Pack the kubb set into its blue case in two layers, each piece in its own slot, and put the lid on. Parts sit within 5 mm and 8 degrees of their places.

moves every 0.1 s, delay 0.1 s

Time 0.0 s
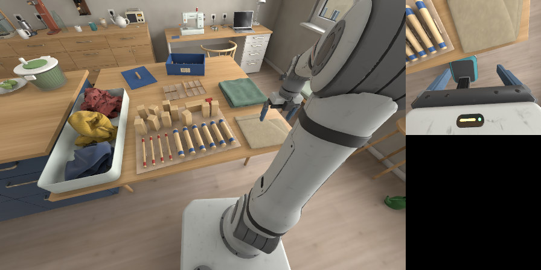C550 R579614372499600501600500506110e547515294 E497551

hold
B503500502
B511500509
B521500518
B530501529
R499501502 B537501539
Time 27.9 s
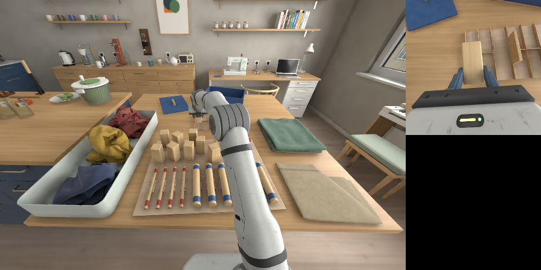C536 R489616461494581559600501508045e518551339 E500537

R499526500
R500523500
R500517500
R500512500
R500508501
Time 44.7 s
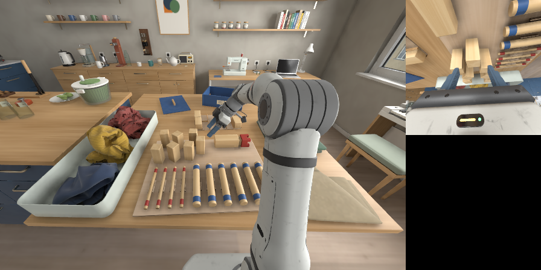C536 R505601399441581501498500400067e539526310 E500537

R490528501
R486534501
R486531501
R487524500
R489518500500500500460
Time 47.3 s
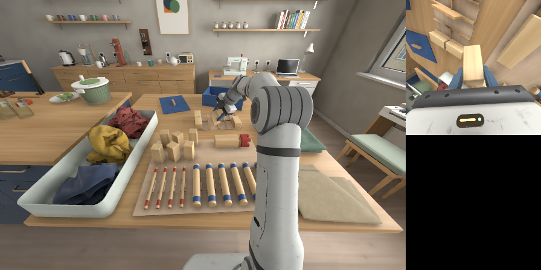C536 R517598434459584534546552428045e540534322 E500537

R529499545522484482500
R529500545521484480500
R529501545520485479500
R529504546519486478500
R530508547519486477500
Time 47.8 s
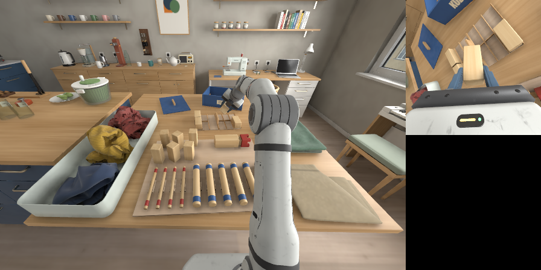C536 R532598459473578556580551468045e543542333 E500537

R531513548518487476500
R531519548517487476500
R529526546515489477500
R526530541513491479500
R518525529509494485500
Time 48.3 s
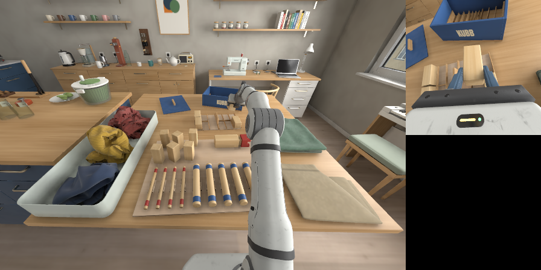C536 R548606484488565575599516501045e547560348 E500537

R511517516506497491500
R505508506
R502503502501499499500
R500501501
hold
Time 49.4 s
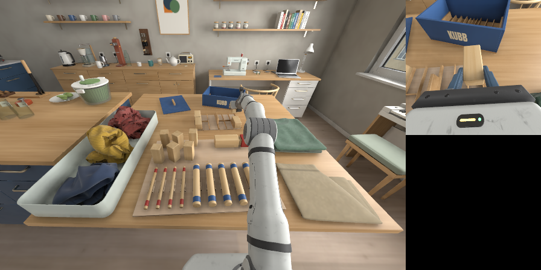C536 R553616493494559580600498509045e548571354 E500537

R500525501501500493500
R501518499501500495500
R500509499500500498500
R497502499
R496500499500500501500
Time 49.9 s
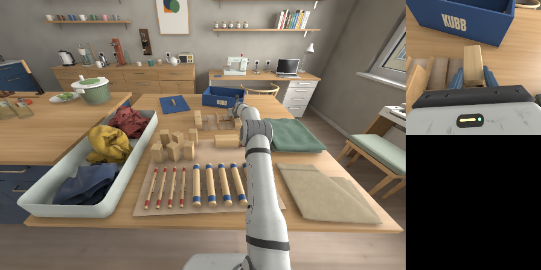C536 R553627494500558581599488509045e546573356 E500537

R499502500500500507500
R501503500499499512500
R502504498499500510500
R501504496500500504500
R501502497
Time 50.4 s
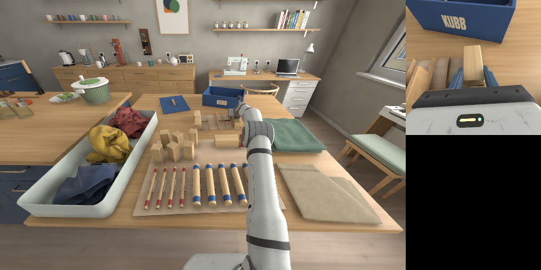C536 R553629494493559580600500509045e548575356 E500537

R501503498
hold
hold
hold
R500502500500500500515
R500502500500500500505
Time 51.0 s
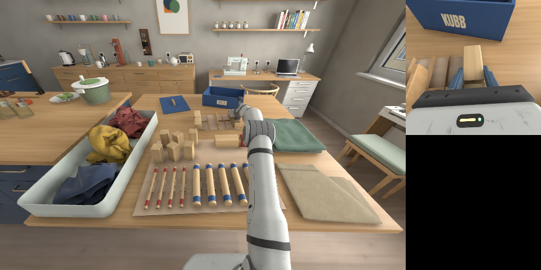C536 R553630493493558581600500509045e548574356 E500537

hold
hold
hold
hold
R501495494
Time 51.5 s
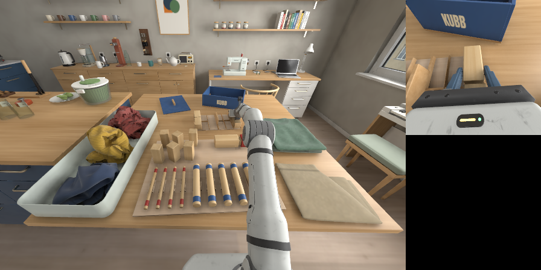C536 R553630493493558581600500509050e548574356 E500537

R501482484
R500469473499500500500
R497462466496500500500
R485464466493500500480
R465472471490500499500
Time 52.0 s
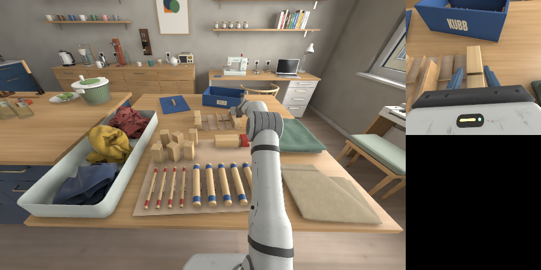C536 R553619483493560580600500509050e548559347 E500537

R449486480489500499500
R442499490489500499500
R448507497491500499500
R462509500494500499500
R478506500497500500500
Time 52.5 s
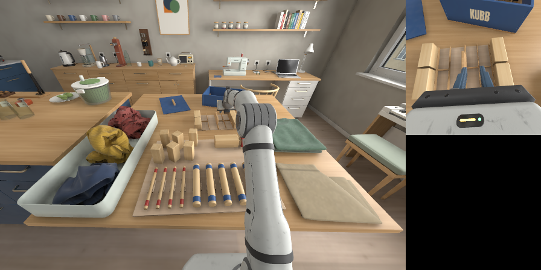C536 R529613474494573568600500509030e536552343 E500537

R490503500498500500500
R496502500
hold
hold
hold
hold
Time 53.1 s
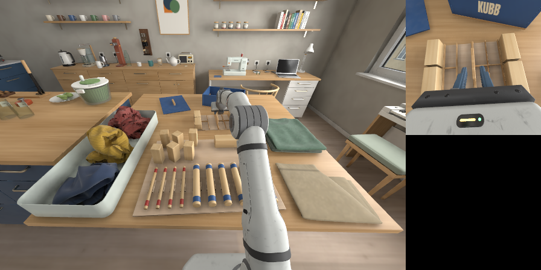C536 R522615473494576565600500509030e533554344 E500537

hold
R499513508
R498527516
R497533520
R498527518
R498520516
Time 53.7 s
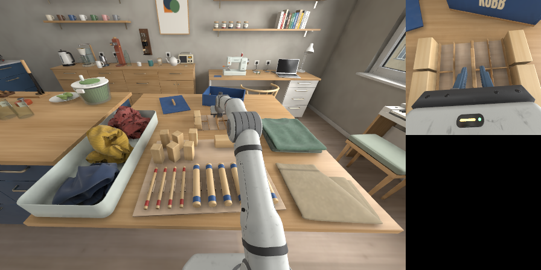C536 R521625480494576565600500509030e532562350 E500537

R499517514501500500470
R499510508
R500503503
R500499501
hold
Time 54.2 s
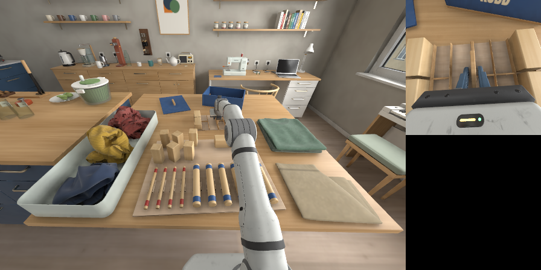C536 R521631485494575566600500509016e532572355 E500537

hold
hold
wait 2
R497485499
R492471498
R479464494
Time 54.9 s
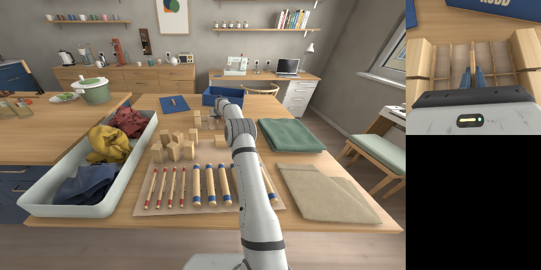C537 R520629484494576565600500509010e532571354 E500537

R466469489501501500500
R458480487500502500500
R455486486
R455493486500501501500
R454495487501501501500
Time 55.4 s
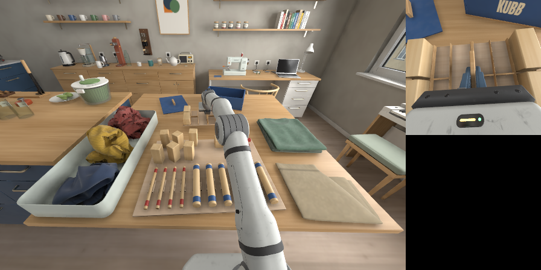C536 R501618478496576565600500506010e523565350 E500537

R454497486501501500500
R455499486500501500500
R455501486500501501500
R455504487
R456508486501501500500
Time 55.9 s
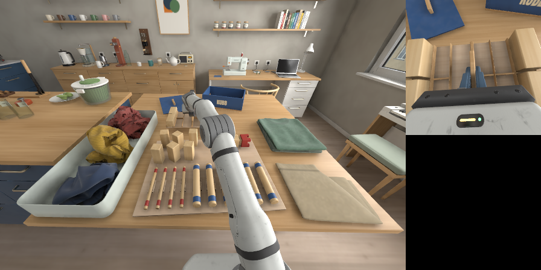C536 R477619471498576565600500503010e511564346 E500537

R458511487
R466512489
R477511492500500501500
R489511496
R497510498
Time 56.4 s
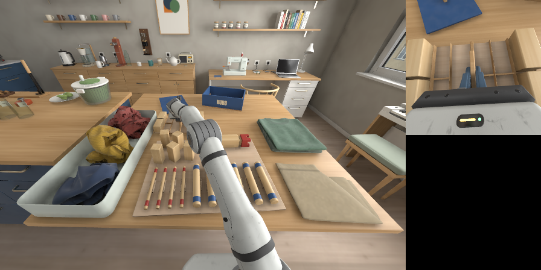C536 R459626466499575566600500501010e501568345 E500537

R501510499
R501509498
R500504499
hold
hold
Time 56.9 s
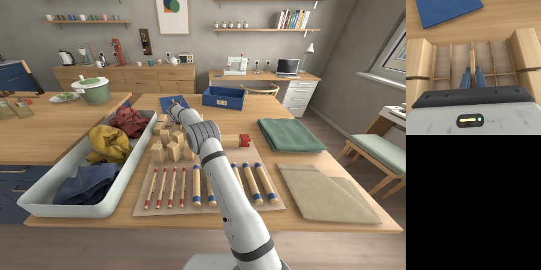C536 R459631466498575566600501502010e500569345 E500537

hold
R501500499500501499520
hold
hold
hold
hold
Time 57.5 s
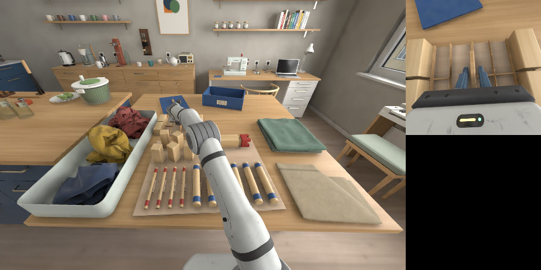C536 R459631466499575566600500501027e500570345 E500537

hold
R500497500
R500482500499500500500
R501463498498500500500
R503448492495500500500
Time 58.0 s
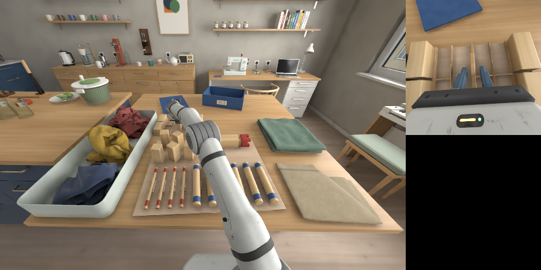C536 R459627466499576565600500501030e500569345 E500537

R505442485493500500500
R509444473491500500500
R513451461490500500500
R518464450490500500500
R521477442489500500500
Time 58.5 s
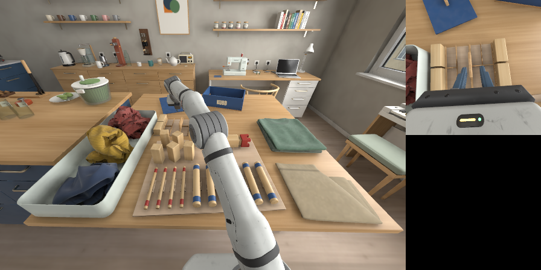C536 R464599452499584554600500501030e504558339 E500537

R522489437489500500500
R522497434489501500500
R523501434489501500500
R523501434489500500500
R523501435490500500500
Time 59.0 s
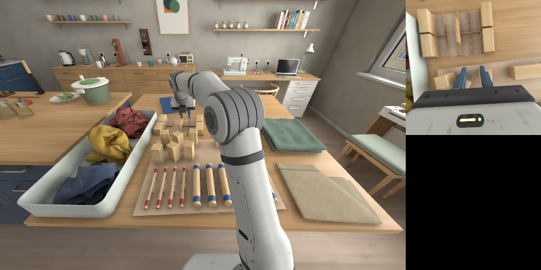C536 R476595419499593537600500501030e515533316 E500537

R522502437491500499500
R518502449493500499500
R512502464495500500500
R507501481
R503501493498501500500
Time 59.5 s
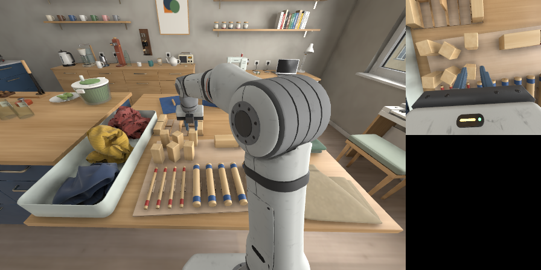C536 R485595393499596527600500502030e524522296 E500537

hold
hold
R500499500
R500496500e500497500
R500491500e500491500
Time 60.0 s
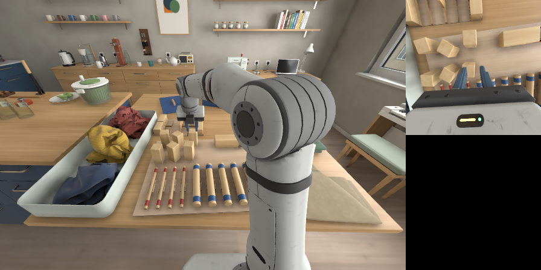C536 R486595393500597525600500501030e525522295 E500537

R500484499e500484500
R500478499e500480500
R500473500e500479499
R500476500e500479500
R500478500e500479500
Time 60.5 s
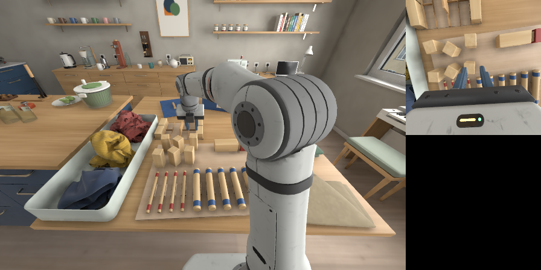C536 R486593393499597525600500501030e525523295 E500537

R500479500e500479500
R500479500e500479500
R500479500e500479500
R500480500e500479500
R500480500e500479500
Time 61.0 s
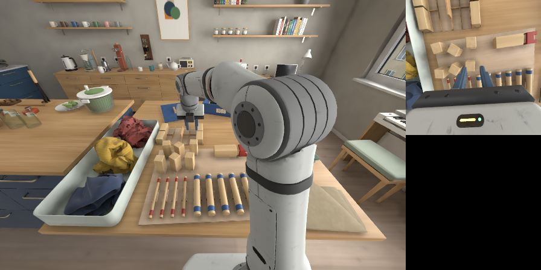C536 R486593393499597525600500501030e525523295 E500537

R500480500e500479500
R500478500e500479500
R500479500e500479500
R500480500e500479500
R500484500e500479501
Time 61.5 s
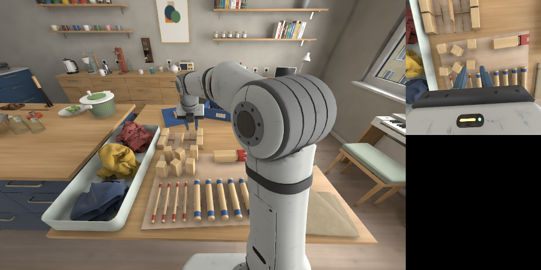C536 R486593393499597525600500501030e525523295 E500537

R500490499e500484501
hold
R500499500
hold
hold
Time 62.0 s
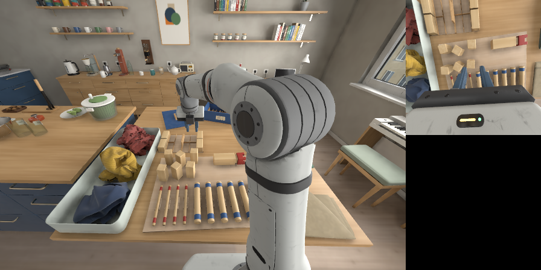C536 R486595392500597525600500501030e525522295 E500537

hold
E491501
E468503
E436505
E403508
E376511
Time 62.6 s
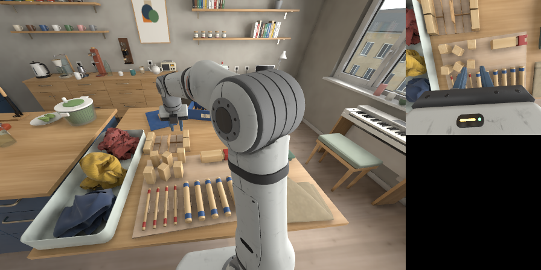C537 R460595388496597525599500517030e514521298 E491538

E357513
E349513
E353513
E368511
E393509
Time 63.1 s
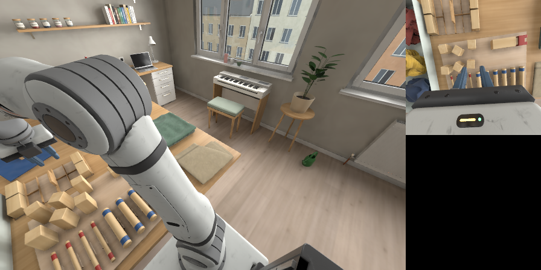C541 R363594318480597515560500580030e465520289 E447541

E426506
hold
hold
hold
hold
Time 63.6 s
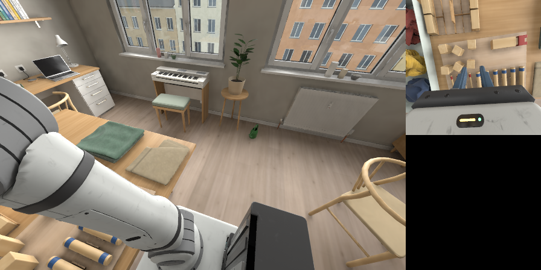C542 R343593269476597508532500595030e448520275 E429543

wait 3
E505501
E524501
E552502
E586503
E615504
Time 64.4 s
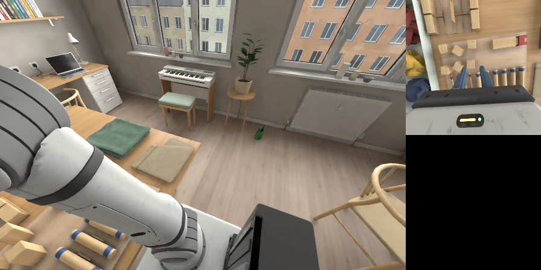C543 R347593282477597510539500592030e452519279 E433543

E638505
E650506
E653506
E644506
E625505
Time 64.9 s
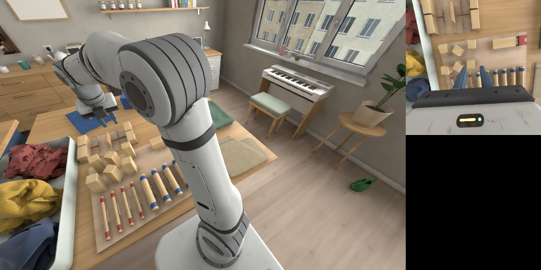C544 R416593371488597523590500544030e494519300 E474545

E596504
E561502
hold
hold
hold
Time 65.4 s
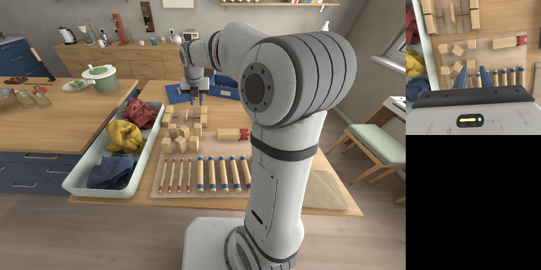C545 R492592395501597525600500497030e527519296 E502546

hold
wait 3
B499500497
B496500490
B493500479
R501499499 B489500466
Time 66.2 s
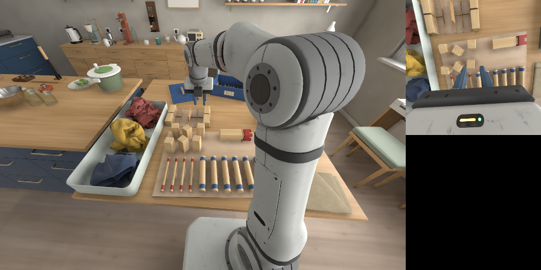C545 R495592395501597525600500495030e528519295 E503546

B486500454
R501500500 B482500442
B480500430
R501500500 B477500419
B474500407
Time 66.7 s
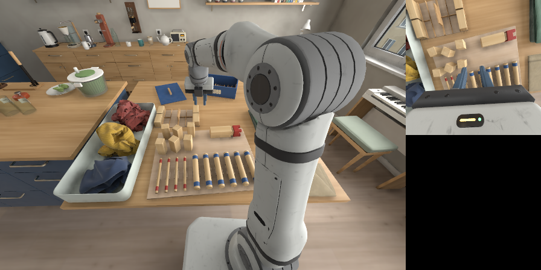C545 R495592395501597525600500495030e529519296 E503546

B471500396
R500499499 B471499387
B470499376
B468501368
B468500365
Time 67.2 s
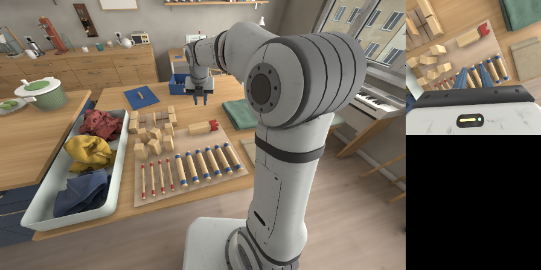C545 R495592395501597525600500495030e528519295 E503546

R499499499 B470498365
R504501503 B470500360
R501501501 B468503360
B471499370
B474497374
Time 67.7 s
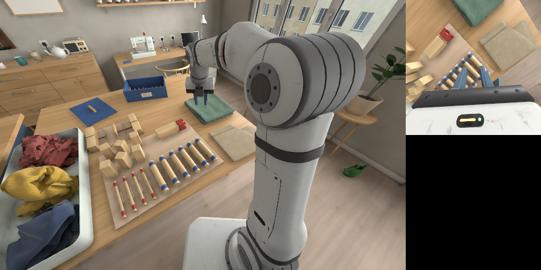C545 R496592396501597525600500495030e529519296 E503546

B474499375
B474500381
R497499498 B477497394
B480496401
R500501501 B482498409
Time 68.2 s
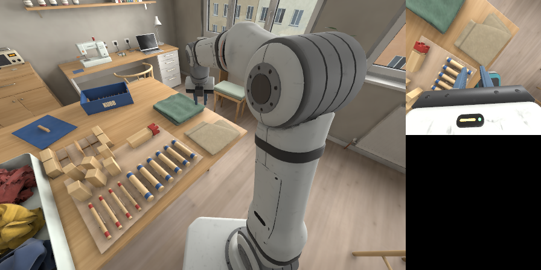C545 R496592396501597525600500495030e529519296 E503546

R496499497 B487496424
R500500500 B491495441
B493496456
R496500499 B497496469
B502495478
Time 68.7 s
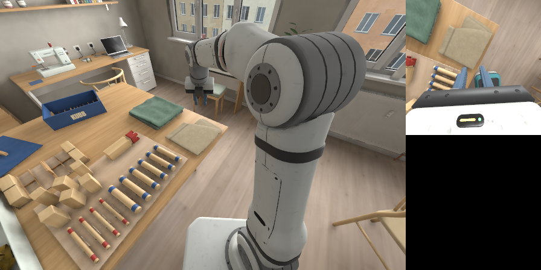C545 R495592395501597525600500495030e528519295 E503546

B506495483
R499501500 B510495485
R498499498 B516494485
R500500501 B520494486
B524495487
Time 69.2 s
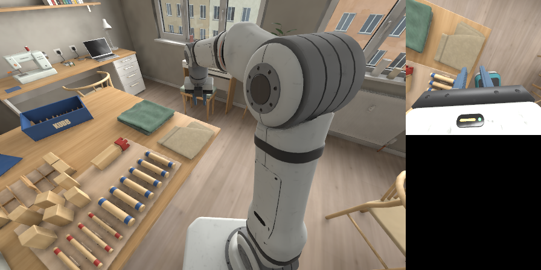C545 R495592395501597526600500495030e529519296 E503546

B528495487
B532495484
B536495481
R500500500 B539495476
B542494474
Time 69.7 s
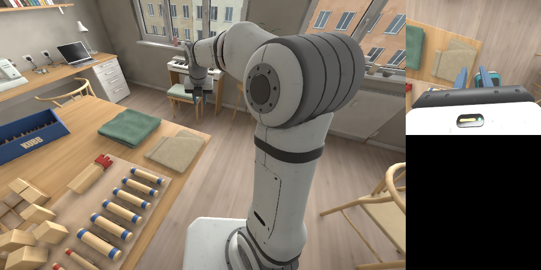C545 R495592395501597525600500495030e528519296 E503546

B545494470
R501500500 B548494469
B549494466
B550493462
B551493462
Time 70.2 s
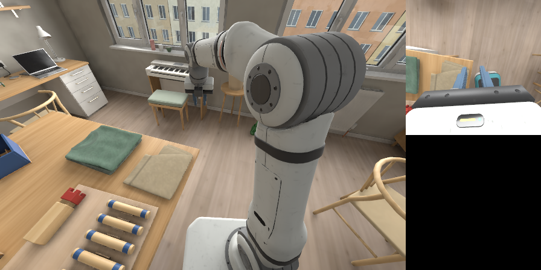C545 R495592395501597525600500495030e528519295 E503546

B552492461
B552491461
B552491460
B551490460
B550489462
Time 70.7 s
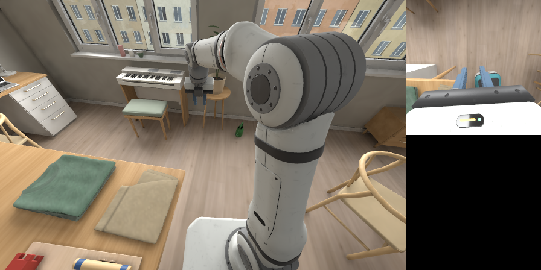C545 R495592395501597525600500495030e529519296 E503546

B548488464
B547487465
B544487469
B542486472
B539485475
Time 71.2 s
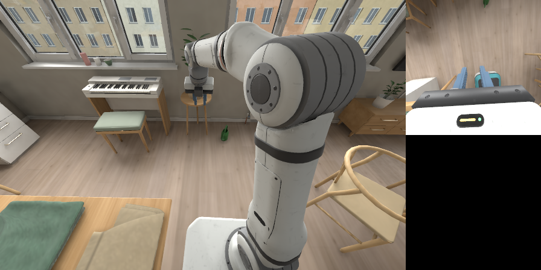C545 R495592395501597525600500495030e528519295 E503546

B535485479
B532484483
R498499498 B529484487
R499500500 B525483491
B521483494
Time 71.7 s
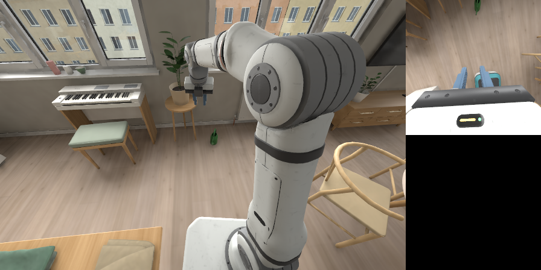C545 R495592395501597525600500495030e528519295 E503546

R501499499 B517482499
B512482504
B508482506
R499499498 B505482508
B506482510
